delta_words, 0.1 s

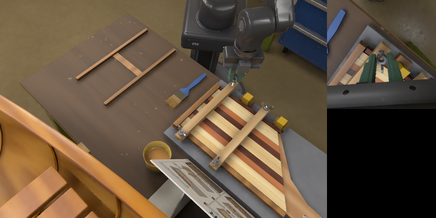R 242 754 586, 0 100 0, 100 0 0, 18. Base. Camera 846, 2 85 53, 100 -2 0

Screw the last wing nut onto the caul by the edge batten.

R down 1 away 1 close 18 B500500500
